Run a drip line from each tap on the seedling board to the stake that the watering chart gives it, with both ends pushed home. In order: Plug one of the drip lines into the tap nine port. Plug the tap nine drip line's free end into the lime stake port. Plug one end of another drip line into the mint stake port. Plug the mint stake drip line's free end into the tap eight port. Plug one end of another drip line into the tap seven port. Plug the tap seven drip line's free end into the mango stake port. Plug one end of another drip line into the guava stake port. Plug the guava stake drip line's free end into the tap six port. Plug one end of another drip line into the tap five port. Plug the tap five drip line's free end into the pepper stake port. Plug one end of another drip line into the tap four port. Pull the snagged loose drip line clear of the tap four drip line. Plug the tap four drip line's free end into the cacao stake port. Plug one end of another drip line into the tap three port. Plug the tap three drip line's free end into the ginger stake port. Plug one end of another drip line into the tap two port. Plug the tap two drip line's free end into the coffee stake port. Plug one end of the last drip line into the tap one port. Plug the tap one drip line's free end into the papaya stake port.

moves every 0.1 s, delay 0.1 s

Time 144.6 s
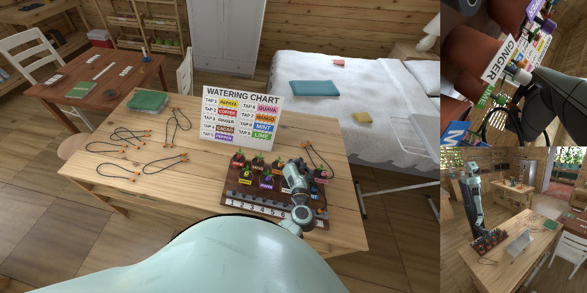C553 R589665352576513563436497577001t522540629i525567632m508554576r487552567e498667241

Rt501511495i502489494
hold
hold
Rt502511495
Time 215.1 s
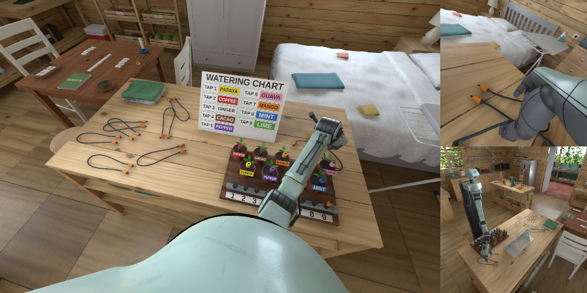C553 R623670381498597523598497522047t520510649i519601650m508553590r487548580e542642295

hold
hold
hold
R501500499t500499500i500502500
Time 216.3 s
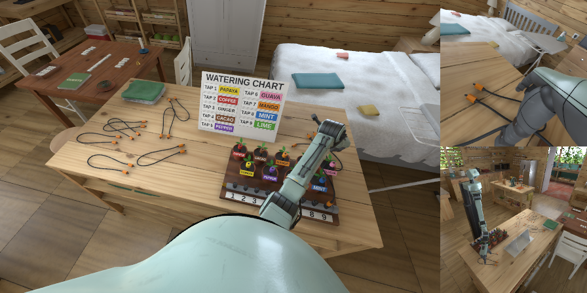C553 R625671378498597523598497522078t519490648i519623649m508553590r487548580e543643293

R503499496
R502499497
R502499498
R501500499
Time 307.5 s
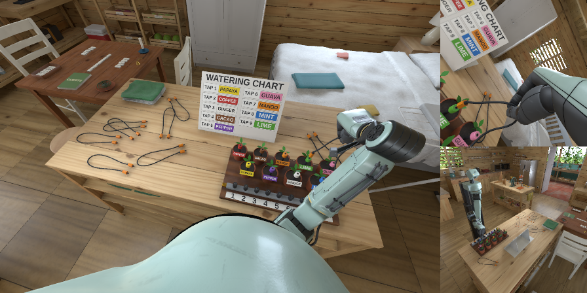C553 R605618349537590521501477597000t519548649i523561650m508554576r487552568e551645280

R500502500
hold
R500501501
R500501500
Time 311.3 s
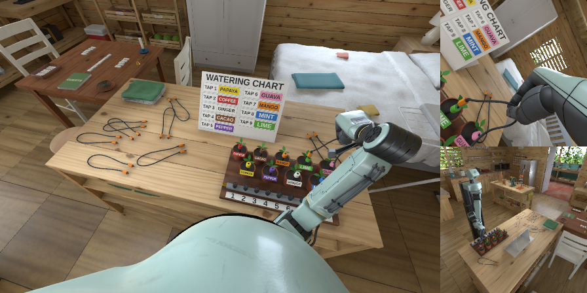C553 R604619350537590521501477597000t519548649i523561650m508554576r487552568e550646280

R500501500
hold
hold
hold
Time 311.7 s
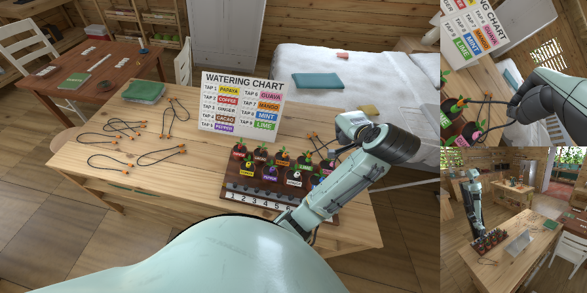C553 R604620350537590521501477597000t519548649i523561650m508554576r487552568e550646279

hold
hold
hold
hold
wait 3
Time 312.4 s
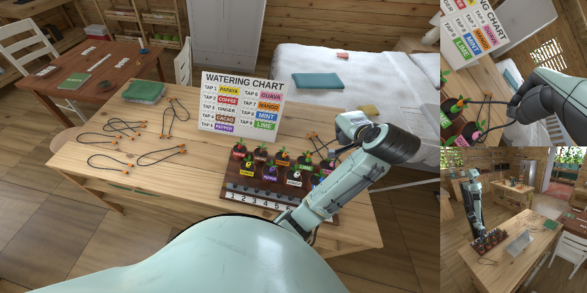C553 R604620350537590521501477597000t519548649i523561650m508554576r487552568e550646279

hold
R501498500501501500500
R502496500501502501500
R504495499501504501500
R506494499501505501500
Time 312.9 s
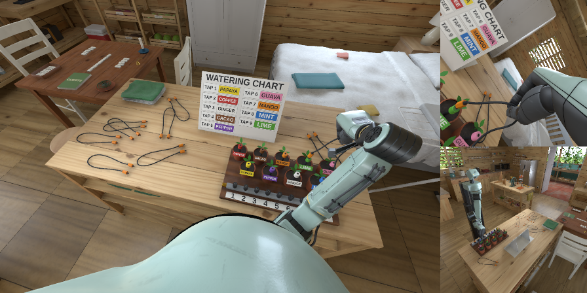C553 R605619350537590521504476597000t519548649i523561650m508554576r487552568e550646280

R508493499502507502500
R510492498502508503500
R510494497501508503500
R510496496501508503500
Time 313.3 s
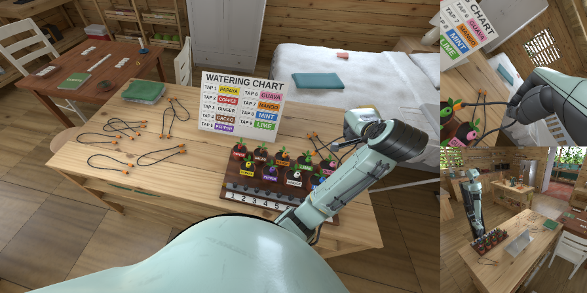C553 R609616349536591519515474595000t519548649i523561650m508554576r487552568e552644281

R510498496501508503500
R511498496501508503500
R511499496501508504500
R511499495501508504500
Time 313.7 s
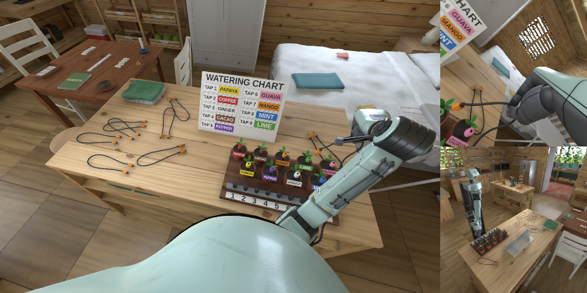C553 R614615347533593516528474592000t519548649i523561650m508554576r487552568e554643281

R511499494501508503500
R511499494501508503500
R510498496502508504500
R511498496502508503500
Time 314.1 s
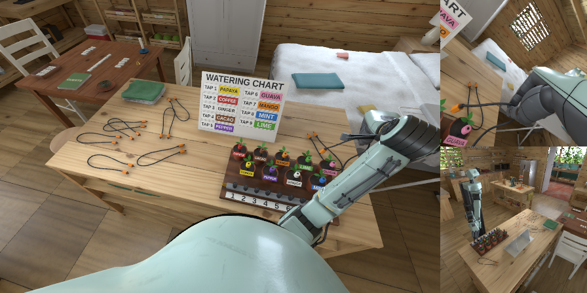C553 R619615344529595514541474588000t519548649i523561650m508554576r487552568e556642281

R511499496501508503500
R510500496501508503500
R510500496501508503500
R509501495501508503500
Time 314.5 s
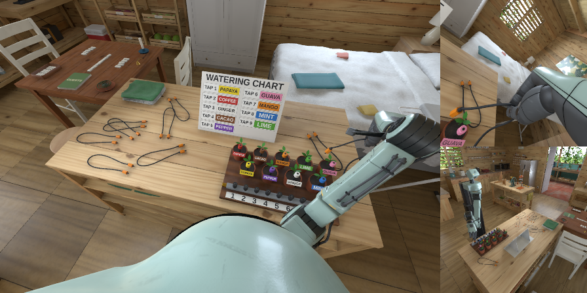C553 R623615342526596513552475581000t519548649i523561650m508554576r487552568e557640281

R508502494501508504500
R508503494501508504500
R508504494501508503500
R508504494501508503500
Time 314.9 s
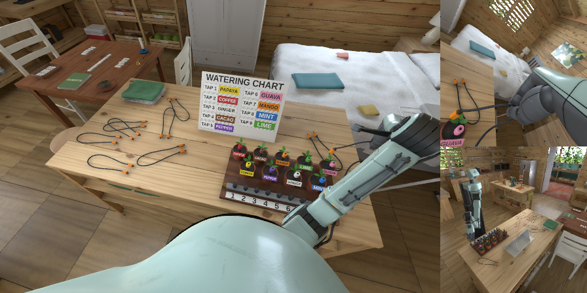C553 R627616339522597512564477574000t519548649i523561650m508554576r487552568e559639281

R508504493501508503500
R508504492501508503500
R508505492501508503500
R508505493501508503500
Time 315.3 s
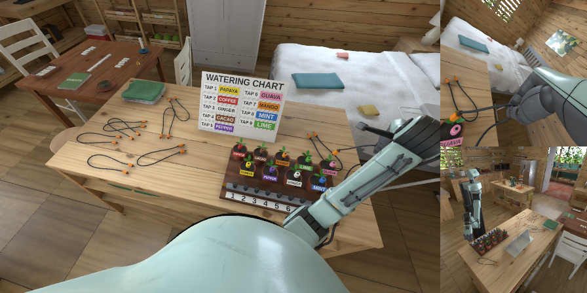C553 R631618336518598511573479565000t519548649i523561650m508554576r487552568e559639280

R508505493501508503500
R508504493501508503500
R508504493501508503500
R508505494501508503500
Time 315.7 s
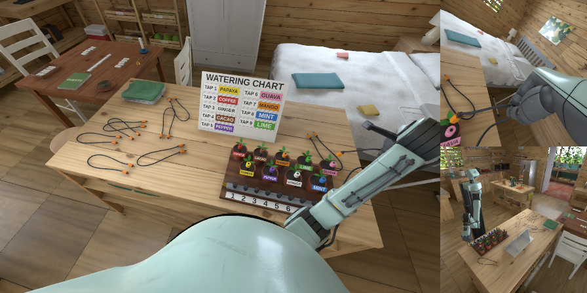C553 R634620333515598511582482555000t519548649i523561650m508554576r487552568e560639280

R507505494501508503500
R507505493501508503500
R507506493501508503500
R506508493501508503500
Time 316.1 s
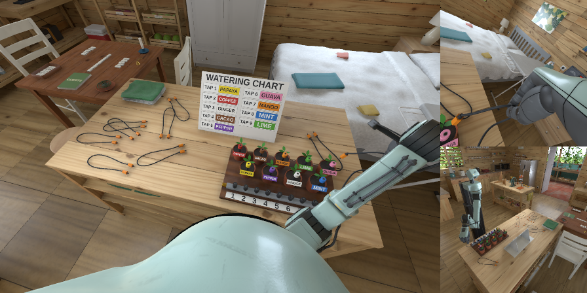C553 R637622330511599511589485544000t519548649i523561650m508554576r487552568e560639279

R505509494500508503500
R504509495500509503500
R503510496501508503500
R504512495500508503500
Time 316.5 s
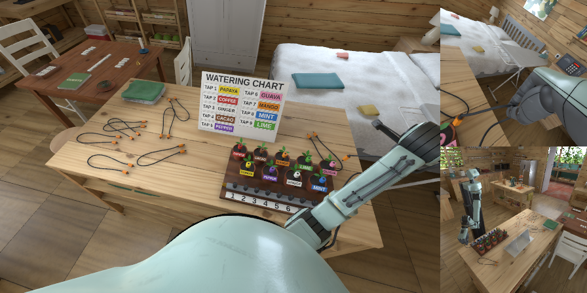C553 R639627327507599511594489532000t519548649i523561650m508554576r487552568e560640279

R504512495500508503500
R503511496500508503500
R502511496500509503500
R503511496500509503500
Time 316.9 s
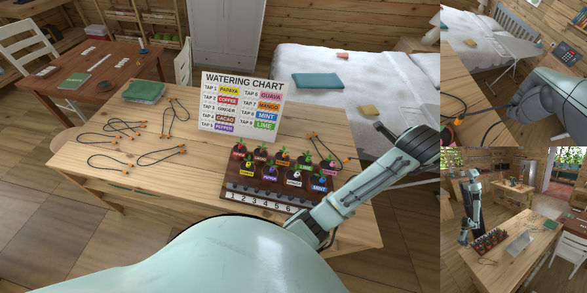C553 R641632325504599511598494520000t519548649i523561650m508554576r487552568e559641278

R503511495500508503500
R503510495500508502500
R503509496500507502500
R503508497500506502500
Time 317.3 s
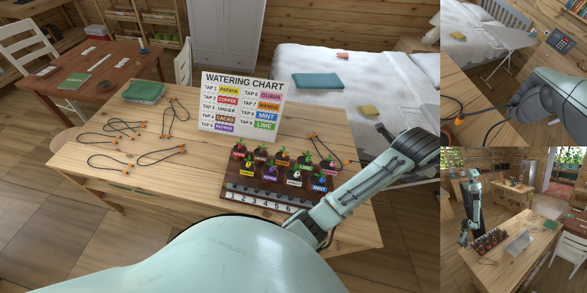C553 R642637323501599511600498507000t519548649i523561650m508554576r487552568e558641278

R502506498500504501500
R501504498500503501500
hold
R500500500
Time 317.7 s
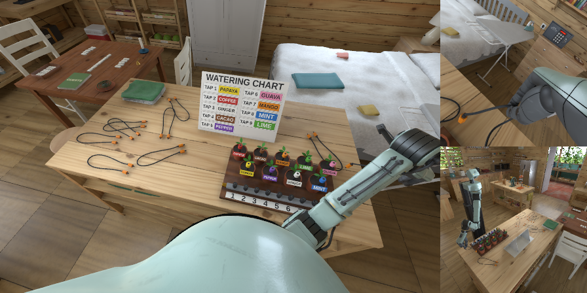C553 R643639322499599511600500501000t519548649i523561650m508554576r487552568e558641278

hold
hold
hold
hold
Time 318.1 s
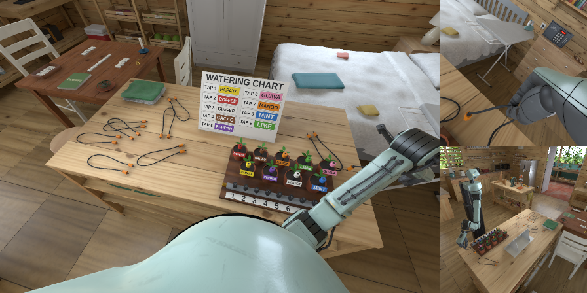C553 R643639322499599511600500501000t519548649i523561650m508554576r487552568e558641278

hold
hold
hold
hold
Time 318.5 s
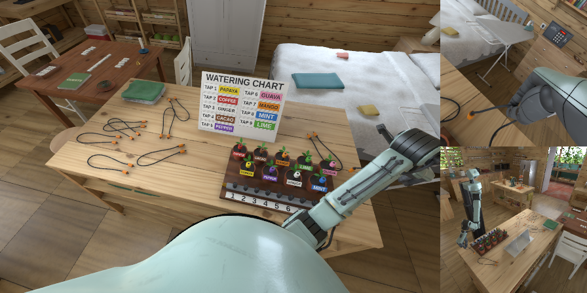C553 R643639322500599511600500501000t519548649i523561650m508554576r487552568e558641278

hold
hold
hold
hold
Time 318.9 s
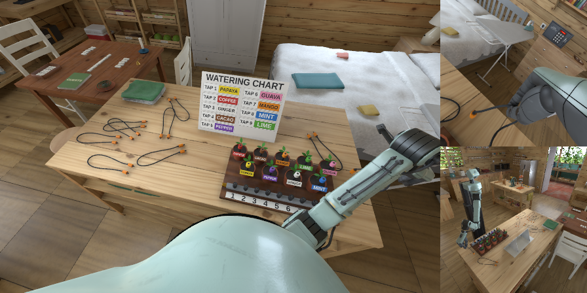C553 R643639322500599511600500501000t519548649i523561650m508554576r487552568e558641278

hold
hold
hold
hold
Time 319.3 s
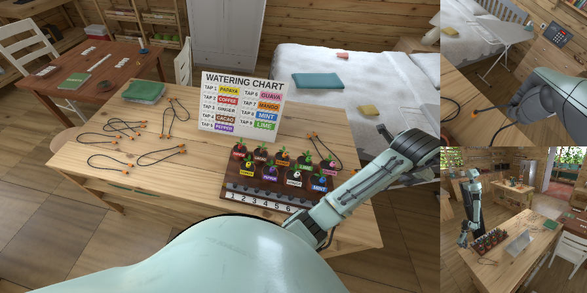C553 R643639322499599511600500501000t519548649i523561650m508554576r487552568e558641278

hold
hold
hold
hold
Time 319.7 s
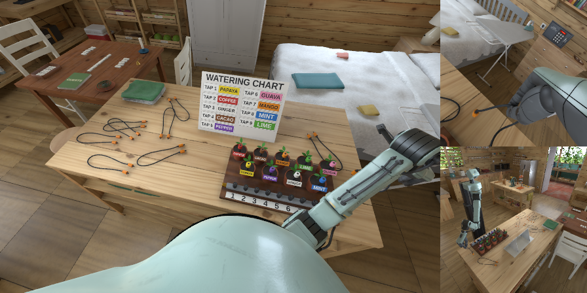C553 R643639322499599511600500501000t519548649i523561650m508554576r487552568e558641278

hold
hold
hold
hold
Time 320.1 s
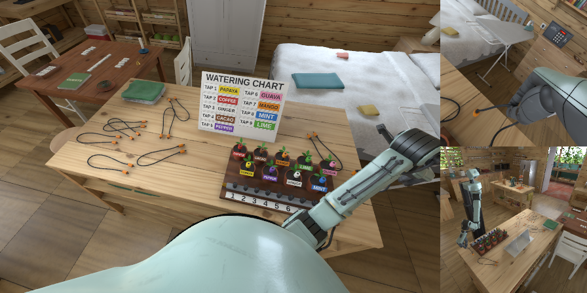C553 R643639322499599511600500501000t519548649i523561650m508554576r487552568e558641278

hold
R501502500
R502504501
R502507501
R502510500
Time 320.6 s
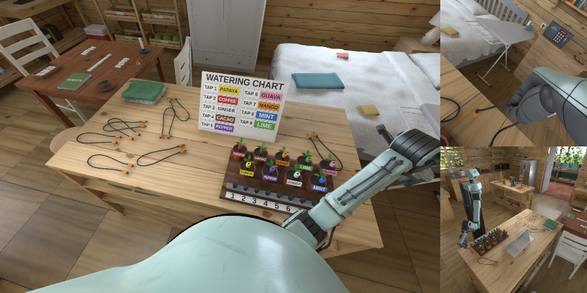C553 R643640322499599511600500501000t519548649i523561650m508554576r487552568e558641278

R503512500
R504514501
R504514501
R504514500
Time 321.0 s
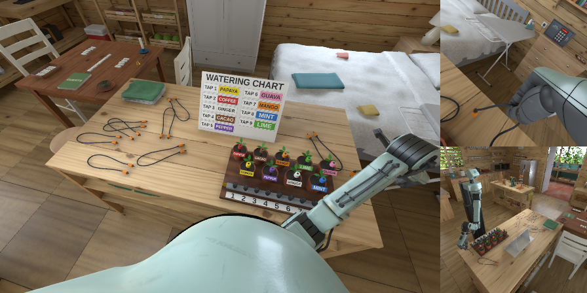C553 R645645322499599511600501501000t519548649i523561650m508554576r487552568e557643277

R503514499
R501515497
R500514494
R500512492
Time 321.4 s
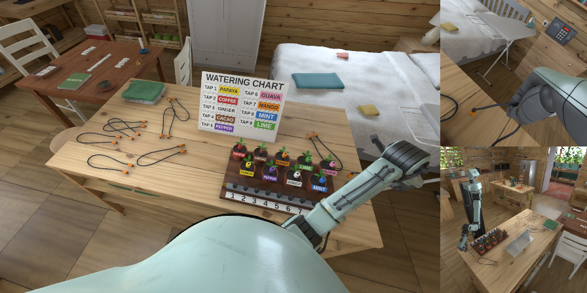C553 R646652322499599511600501501000t519548649i523561650m508554576r487552568e555645275

R500511490
R500511490
R500511490
R499511490
